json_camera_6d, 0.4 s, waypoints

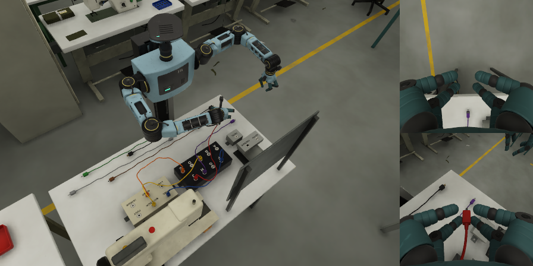R 133 -119 1410, 26 -17 95, 96 14 -24, 20, tips 19 -19 109, 19 18 108, -19 13 129, -19 -13 129. L 426 -297 1583, 10 45 89, 58 70 -42, 24, tips 19 20 109, 19 -20 109, -19 -20 131, -19 20 131. Base. Camera 1306, 6 -55 -83
{"right": {"position": [0.133, -0.119, 1.410], "rotation": [0.093, -0.976, -0.199, 0.961, 0.140, -0.238], "gripper": 0.020, "thumb": [0.019, -0.019, 0.109], "index": [0.019, 0.018, 0.108], "middle": [-0.019, 0.013, 0.129], "ring": [-0.019, -0.013, 0.129]}, "left": {"position": [0.426, -0.297, 1.583], "rotation": [0.807, -0.558, 0.193, 0.582, 0.696, -0.420], "gripper": 0.024, "thumb": [0.019, 0.020, 0.109], "index": [0.019, -0.020, 0.109], "middle": [-0.019, -0.020, 0.131], "ring": [-0.019, 0.020, 0.131]}, "base": [0.000, 0.000, 0.000]}

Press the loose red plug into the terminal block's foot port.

{"right": {"position": [0.135, -0.123, 1.305], "rotation": [-0.106, -0.993, 0.052, 0.976, -0.114, -0.184], "gripper": 0.021, "thumb": [0.019, -0.019, 0.109], "index": [0.019, 0.018, 0.109], "middle": [-0.019, -0.002, 0.123], "ring": [-0.019, 0.002, 0.122]}, "left": {"position": [0.426, -0.297, 1.583], "rotation": [0.807, -0.559, 0.191, 0.582, 0.696, -0.420], "gripper": 0.023, "thumb": [0.019, 0.020, 0.109], "index": [0.019, -0.020, 0.109], "middle": [-0.019, -0.020, 0.131], "ring": [-0.019, 0.020, 0.131]}, "base": [0.000, 0.000, 0.000]}
